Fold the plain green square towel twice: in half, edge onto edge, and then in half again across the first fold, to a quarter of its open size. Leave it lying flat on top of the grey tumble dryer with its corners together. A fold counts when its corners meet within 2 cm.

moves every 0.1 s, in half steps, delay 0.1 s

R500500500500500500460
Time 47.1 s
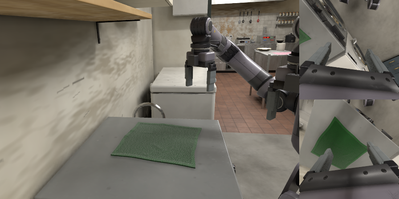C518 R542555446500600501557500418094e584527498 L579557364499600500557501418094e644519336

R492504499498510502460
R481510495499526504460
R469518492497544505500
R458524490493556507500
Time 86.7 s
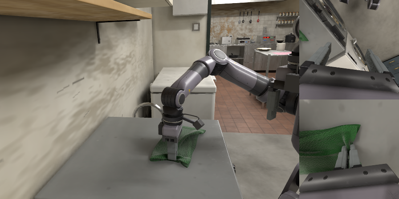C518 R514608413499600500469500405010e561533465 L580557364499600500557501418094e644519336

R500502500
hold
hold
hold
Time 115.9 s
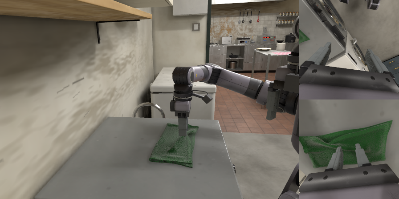C518 R524595431501600500474501403036e564547490 L580557364499600500557501418094e644519336

R454512418500502502500e471458411
R459518427
R465524442
R476528461
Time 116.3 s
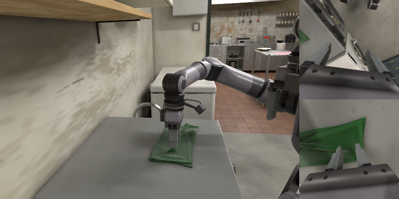C518 R515599415501600501474501404036e559542472 L579557364499600500557501418094e644519336

R489518479
R497506494
hold
hold
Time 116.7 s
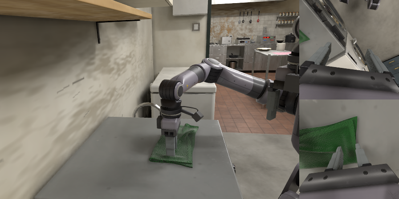C518 R513601413501600501474501404036e558542469 L580557364499600500557501418094e644519336

R500504500
R502518500500498500500
R504534499
R504534499
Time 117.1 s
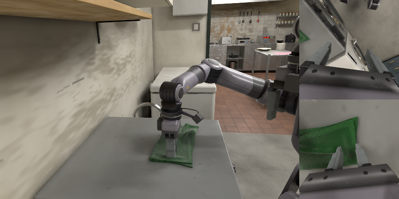C518 R514605413501600501475501403036e557543470 L579557364499600500557501418094e644519336

R502528500
R500518500
R500512500
hold
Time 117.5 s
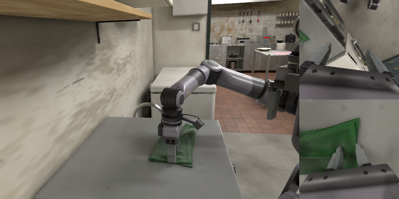C518 R514608412500600500475500403036e557544470 L580557364499600500557501418094e644519336

R500510500
hold
hold
R500508500500500498494
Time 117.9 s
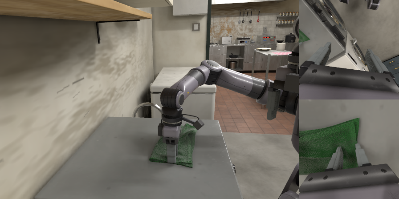C518 R514608412500600501475501403036e557544470 L580557364499600500557501418094e644519336

hold
hold
hold
R500510502500500500494
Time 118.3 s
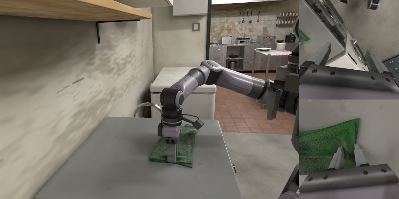C518 R514608412501600500475501403030e557544470 L580557364499600500557501418094e644519336

hold
R500510502500500500494
hold
R500510502500500498494
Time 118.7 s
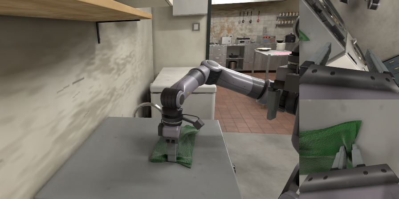C518 R514608412500600500475500403020e557544470 L580557364499600500557501418094e644519336

hold
R500510500500500500495
hold
R500510500502500498496
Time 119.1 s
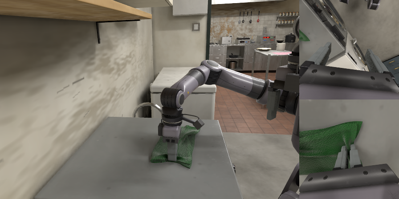C518 R514608413500600500475500403012e557544470 L580557364499600500557501418094e644519336

hold
hold
hold
R500510500500500500497
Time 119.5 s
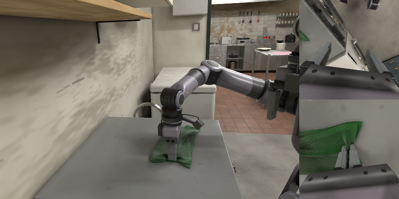C518 R514608412501600501475501403010e557544470 L580557364499600500557501418094e644519336

hold
hold
R503496508496500501500
R505480518492500501500e515486530
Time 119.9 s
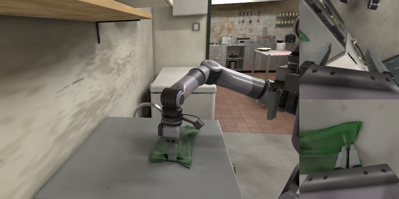C518 R514608413500600500475500403009e557544470 L580557364499600500557501418094e644519336

R509456533486500502497e524484553
R514434542480500505500
R518432552479500505500
R517438558479500505500
